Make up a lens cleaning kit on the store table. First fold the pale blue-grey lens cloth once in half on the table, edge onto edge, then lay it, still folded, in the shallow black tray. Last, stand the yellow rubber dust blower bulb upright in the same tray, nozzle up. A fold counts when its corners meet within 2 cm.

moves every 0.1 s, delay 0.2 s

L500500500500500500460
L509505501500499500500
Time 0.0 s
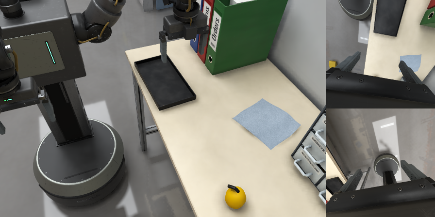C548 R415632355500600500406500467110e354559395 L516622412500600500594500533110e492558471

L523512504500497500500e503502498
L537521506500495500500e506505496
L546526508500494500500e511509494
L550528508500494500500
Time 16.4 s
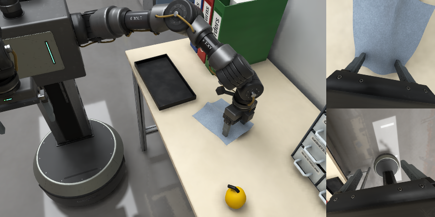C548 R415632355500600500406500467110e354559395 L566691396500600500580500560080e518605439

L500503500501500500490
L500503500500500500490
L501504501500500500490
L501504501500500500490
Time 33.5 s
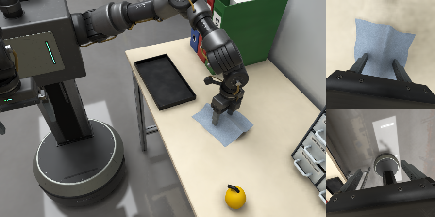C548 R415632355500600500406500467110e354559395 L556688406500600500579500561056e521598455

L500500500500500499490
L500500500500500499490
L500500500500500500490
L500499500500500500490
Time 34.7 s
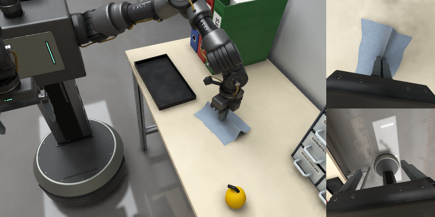C548 R415632355500600500406500467110e354559395 L556688406500600500579500561002e521598455

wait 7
L500483500
L500467500
L501455499500502497500
L502458500500505494500
L505471499500509491500
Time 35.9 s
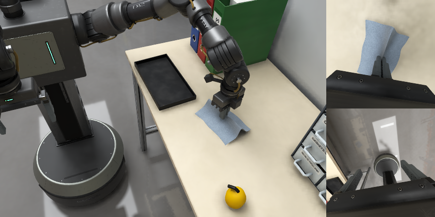C548 R415632355500600500406500467110e354559395 L556683406500600500580500561002e520595455

L507484499500512488500
L508493498500513486500
L508493498500514485500
L508493498500514486500
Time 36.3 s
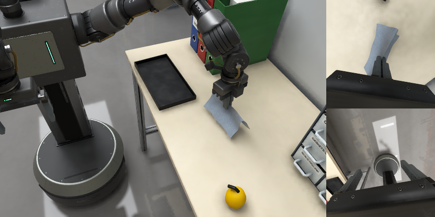C548 R415632355500600500406500467110e354559395 L558671405513599499586490550002e516587459

L508492498500514486500
L508492497500513486500
L507493497500513485500
L507496498502513485500
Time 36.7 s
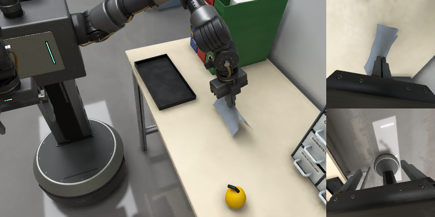C548 R415632355500600500406500467110e354559395 L561669405528596495590476537002e515584462

L506498498503512484500
L506501498504511484500
L505503498504511484500
L505504499505511484500
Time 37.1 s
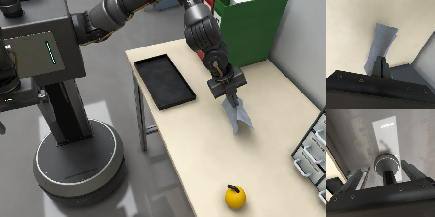C548 R415632355500600500406500467110e354559395 L564667404545589491588457521002e515582465

L505504499506510484500
L505504499506510484500
L504504498505510484500
L504503498505511484500e503506494
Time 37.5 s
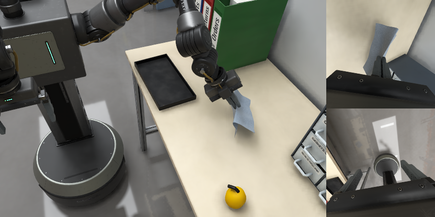C548 R415632355500600500406500467110e354559395 L566668403563577488577437504002e514582461

L504505499505510484500e507512495
L502517500504508487500e509518490
L497530500503506490500e508520482
L486538502
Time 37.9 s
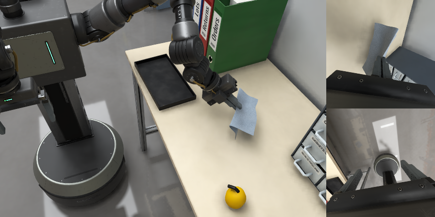C548 R415632355500600500406500467110e354559395 L567670402576563483562422490002e515585459

L475538504e505521476
L470530506e505520481
L473521506e502515483
L483511504
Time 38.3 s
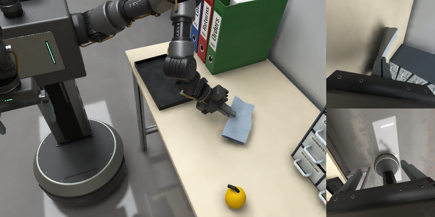C548 R415632355500600500406500467110e354559395 L562684403579558481557419487002e517593450

hold
L498501500500500500500
hold
hold
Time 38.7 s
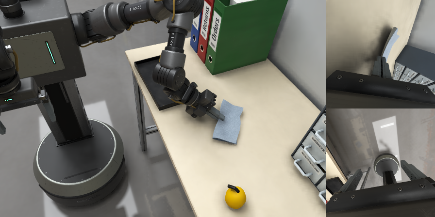C548 R415632355500600500406500467110e354559395 L556688405579558481557419487002e517595447

L499497501500500500533
L498495501
L495492502
L492492502
L484493504501500500500
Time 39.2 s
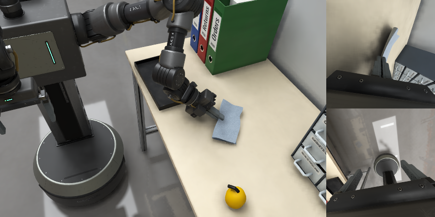C548 R415632355500600500406500467110e354559395 L556687405579558481557419487007e517594448

L476496505501500502500
L471498506501500503500
L472498506501500504500
L481499504
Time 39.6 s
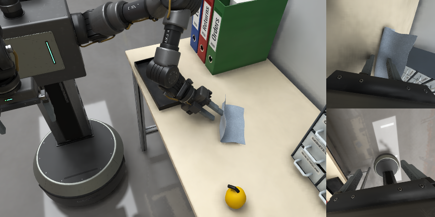C548 R415632355500600500406500467110e354559395 L549685407578560481558420486035e513590444

hold
hold
hold
hold
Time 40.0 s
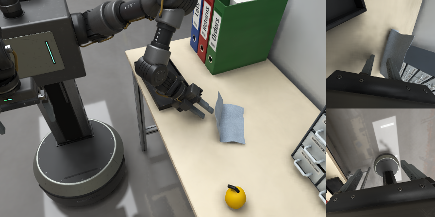C548 R415632355500600500406500467110e354559395 L543684408576562482560421485035e511589442

hold
hold
L499499500504504502500
L499498499508508505500
L499496499511511507500
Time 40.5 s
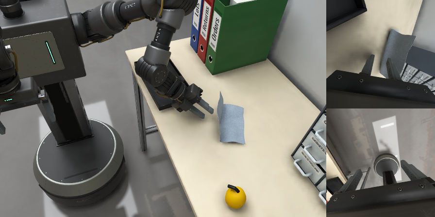C548 R415632355500600500406500467110e354559395 L543684408576562482560421485035e511589442

L498495499512512507500
L497495498513514507500
L497495498513514507500
L498496499513514508500
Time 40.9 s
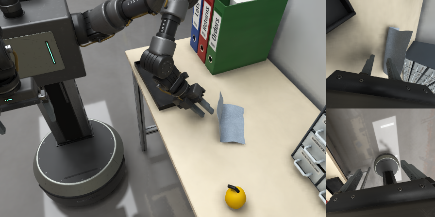C548 R415632356500600500406500467110e354559395 L542683408569570481563430466035e515587455

L498496499513514508500
L498495499513514508500
L498495499513514507500
L498495500513513507500
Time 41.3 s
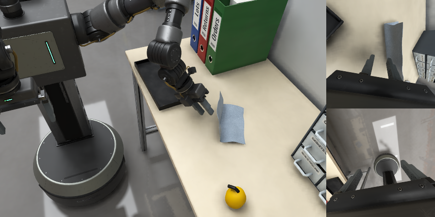C548 R415632355500600500406500467110e354559395 L541682407558580483560444443035e517586463

L498495500514513507500
L499495500513513507500
L499495500512514508500
L500496499510515508500
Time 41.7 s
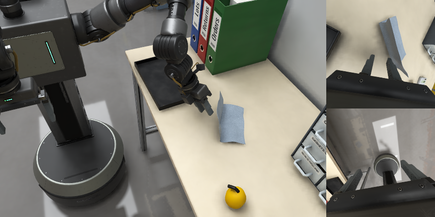C548 R415632355500600500406500467110e354559395 L541680407548587488553461425035e516585465

L501496499508517509500
L502496499506518509500
L503496499505518509500
L503496499505517509500
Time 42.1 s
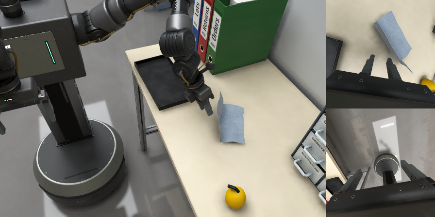C548 R415632355500600500406500467110e354559395 L541678407538592491542475413035e516584466

L502496499505517509500
L502496499505517509500
L502496500506517509500
L503496500506517509500
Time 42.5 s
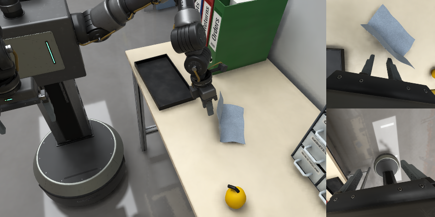C548 R415632355500600500406500467110e354559395 L542677406523597491520486403035e517585469

L503496500506517509500
L502496500505517509500
L502497500505516508500
L502497500504514507500
